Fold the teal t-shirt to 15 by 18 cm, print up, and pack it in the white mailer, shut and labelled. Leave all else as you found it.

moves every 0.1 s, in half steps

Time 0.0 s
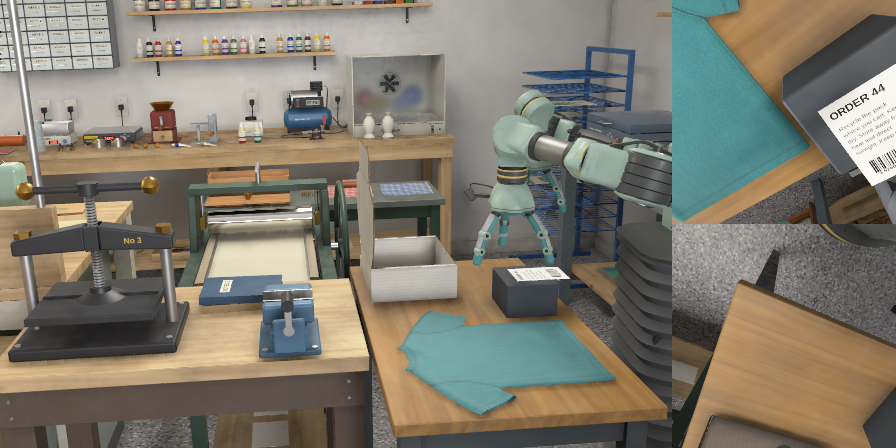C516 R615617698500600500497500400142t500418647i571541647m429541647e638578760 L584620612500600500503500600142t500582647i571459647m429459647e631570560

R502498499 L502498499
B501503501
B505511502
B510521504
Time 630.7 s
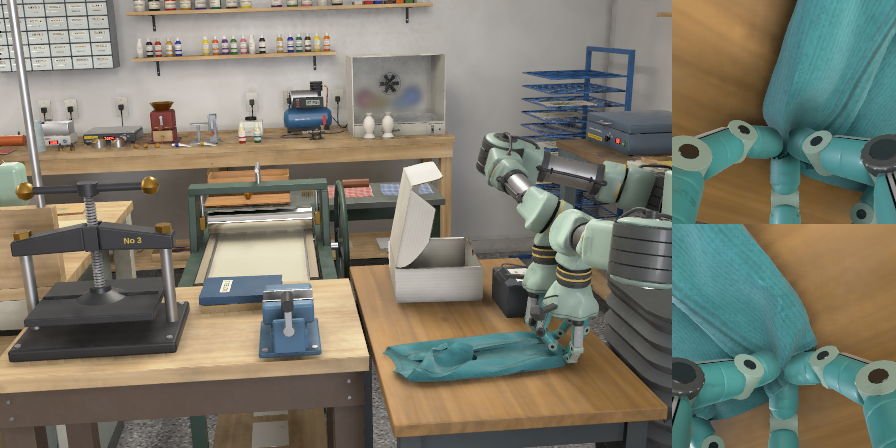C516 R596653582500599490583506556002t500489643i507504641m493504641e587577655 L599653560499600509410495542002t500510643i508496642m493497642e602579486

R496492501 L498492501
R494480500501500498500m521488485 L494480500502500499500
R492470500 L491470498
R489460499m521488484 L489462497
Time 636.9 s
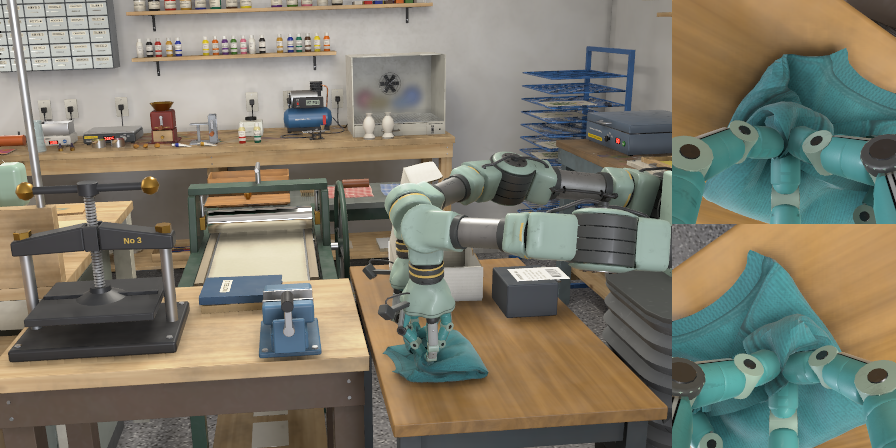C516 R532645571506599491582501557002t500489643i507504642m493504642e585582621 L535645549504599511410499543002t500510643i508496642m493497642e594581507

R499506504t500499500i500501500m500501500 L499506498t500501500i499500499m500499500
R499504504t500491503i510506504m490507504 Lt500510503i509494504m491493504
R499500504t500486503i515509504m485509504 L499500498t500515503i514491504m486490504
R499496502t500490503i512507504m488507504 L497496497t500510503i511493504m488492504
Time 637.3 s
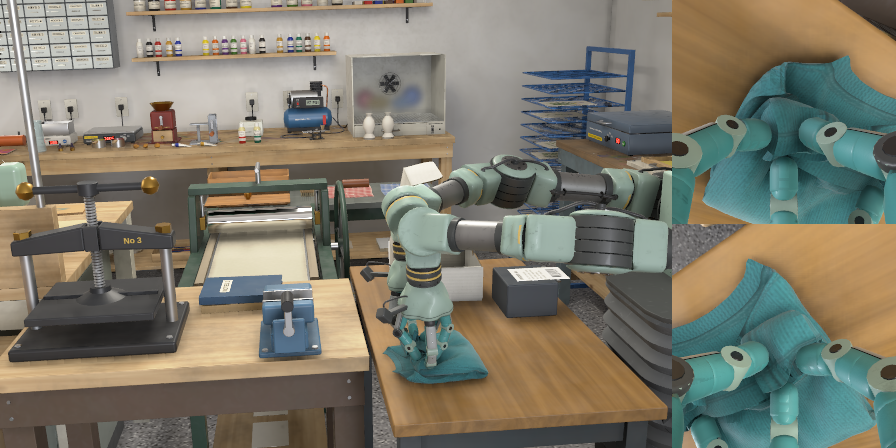C516 R531646572506599491582500557025t500478646i517510645m483510646e585583620 L534646548505599511410500543026t500522646i517490646m483490646e594582508

R497492503t500491501i510506502m490506502 L494492495t500509501i510494501m490494502
R495492504 L494490495501500502500i505497500
R495488504498500501500t500497500i503502500m497502500 L494488495
R495486504499500502500 L494484495499500502500
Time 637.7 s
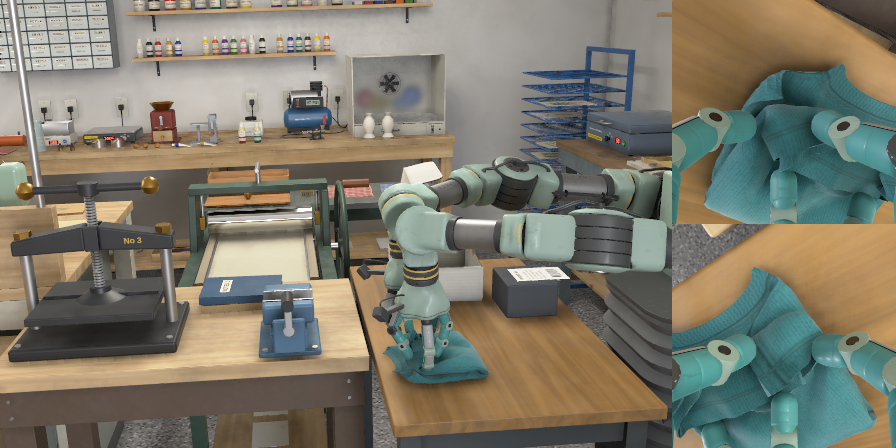C516 R529645572506599490582500557040t500472647i524514647m476514647e585584617 L532645547504599511410499543040t500528647i524486647m476486647e593582509

R494478502 L494478495499500502500m500500499
R495474504 L494472495499500504500
R497466503499502504500 L496466495
R499460504 L498460494499498504500
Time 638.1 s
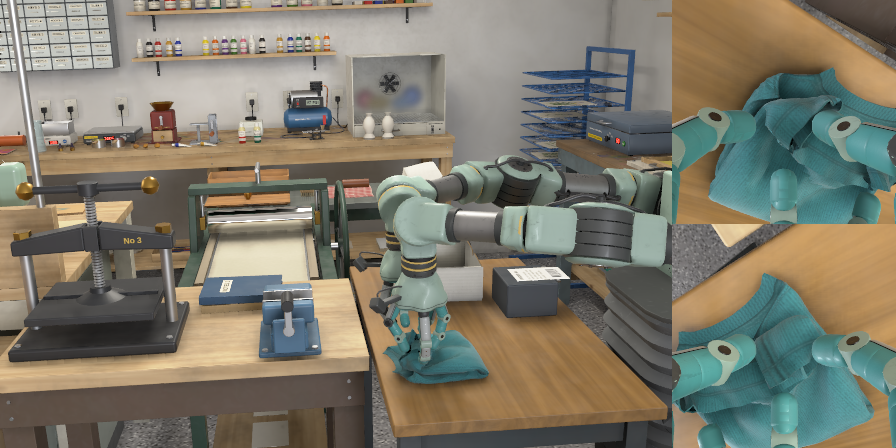C516 R527640572504599490583502556040t500472647i524514647m476514647e586583614 L531640546502599511410498543040t500528647i524486647m476486646e594580510

R504446507502500506500 L503446497
R511432509502500506500 L510432497497500505500
R518418511502500506500 L518418497497500505500
R521412515502500506500 L522412497495500506500
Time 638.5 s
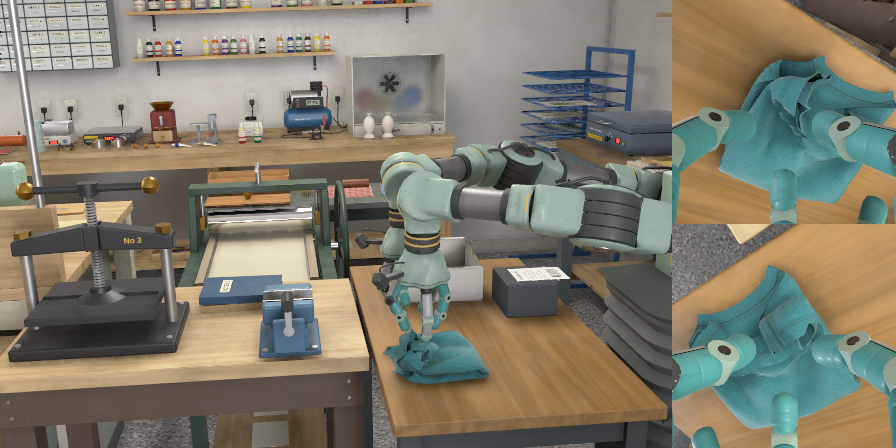C516 R528629573501600491582504556040t500472647i524514647m476514647e587576617 L532629546500600509410496543040t500528647i524486647m476486646e595573510

R521422515 L521422500497500505500
R518440511501500504500 L516440499
R512466507 L510466499
R507484504 L506484500
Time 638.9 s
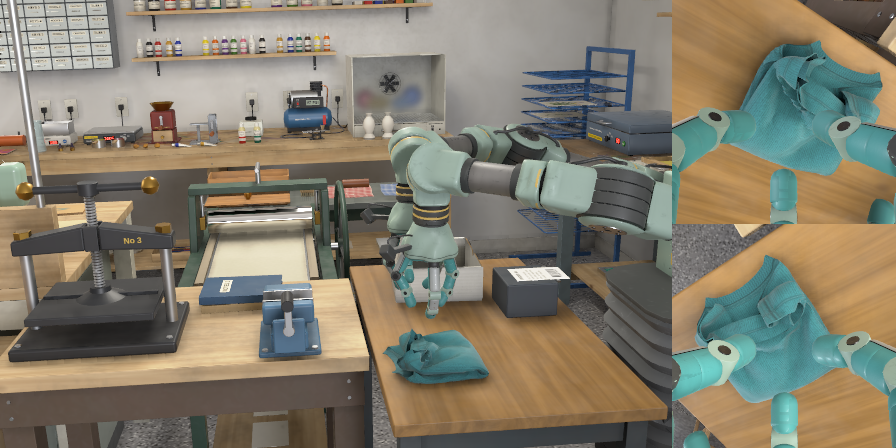C516 R530619575499600492582506556040t500472647i524514647m476514647e589568620 L534619545498600508410494543040t500528647i524486647m476486646e598566509

hold
hold
hold
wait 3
L506498500
